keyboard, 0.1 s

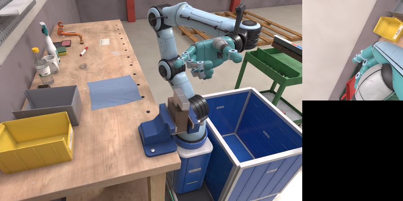R 131 233 432, -23 -10 -97, -95 25 20, 82, tips 18 -13 147, 25 124 148, 6 51 127, -13 49 129, -27 53 124. Camera 639, -1 63 78, 100 2 0

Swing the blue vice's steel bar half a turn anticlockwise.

> d15 f13 w3 i2 e1 l3 x4 middle 1 -2 -3 ring 1 -3 -3 little 2 -4 -3
